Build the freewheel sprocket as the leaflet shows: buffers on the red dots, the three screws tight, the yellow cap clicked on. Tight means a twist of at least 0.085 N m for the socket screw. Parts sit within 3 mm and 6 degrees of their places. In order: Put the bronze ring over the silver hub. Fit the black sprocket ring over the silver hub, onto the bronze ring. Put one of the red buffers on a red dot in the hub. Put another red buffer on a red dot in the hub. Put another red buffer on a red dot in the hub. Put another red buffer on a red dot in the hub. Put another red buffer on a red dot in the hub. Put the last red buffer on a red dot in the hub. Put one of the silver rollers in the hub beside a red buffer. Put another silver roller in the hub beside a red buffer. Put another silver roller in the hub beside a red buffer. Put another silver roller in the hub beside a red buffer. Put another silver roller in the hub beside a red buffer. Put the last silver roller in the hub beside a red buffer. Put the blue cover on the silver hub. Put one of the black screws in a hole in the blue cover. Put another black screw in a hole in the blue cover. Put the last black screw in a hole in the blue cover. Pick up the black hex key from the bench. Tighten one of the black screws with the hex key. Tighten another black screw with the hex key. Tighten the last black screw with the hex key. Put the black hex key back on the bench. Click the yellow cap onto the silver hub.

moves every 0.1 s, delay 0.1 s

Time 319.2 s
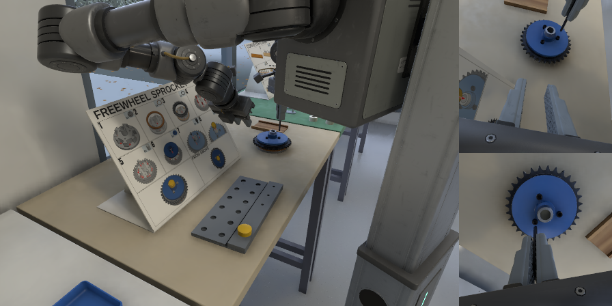C527 R543590495501600500456500590004e578498537 L512583464536571561586500449024e427517400

R498492504500445500500e497478497
R498499504499439500500e500491499
R497500505500437500500
R497500505500437500500
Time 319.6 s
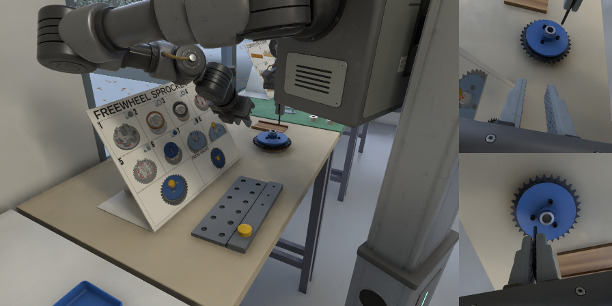C527 R542587497501600500408501539004e578489537 L511583464536571561586500449024e427517399

R498500504500437501500e504504502
R498500504500437501500e504503502
R498500505500436500500e502500501
R497500505500436500500e500495500
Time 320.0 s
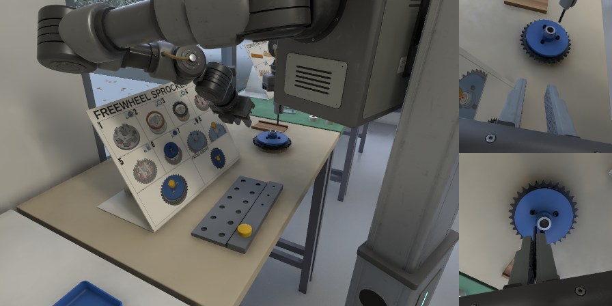C527 R542587498500600500409500459004e579489537 L512583464536571561586500449024e427517399

R497500504500436500500e499496499
R497500504500437501500e500495499
R497500504500437500500
R498500504500437500500
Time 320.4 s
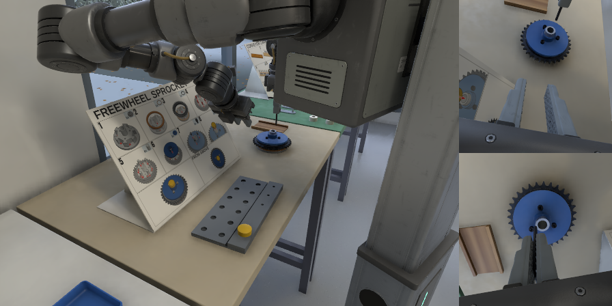C527 R540587500500600500470500405004e578487537 L511583464536571561586500449024e427517399

R498500504500437500500
R498500505499437500500e500494499
R497500505499436500500e501493500
R497500504500437501500e500493499
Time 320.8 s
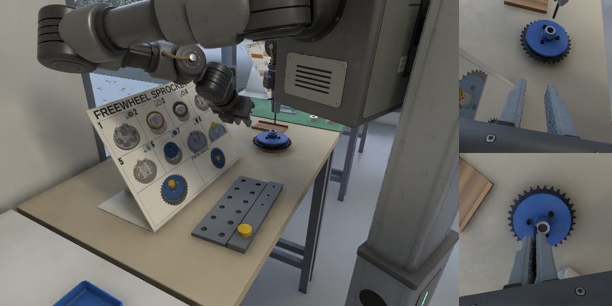C527 R540587502500600500541500409004e578486536 L512583464536571561586500449024e427517399

R497500504500437501500e500494499
R498500504500439501500e499494498
R498500504500444500500
R498501503500457500500
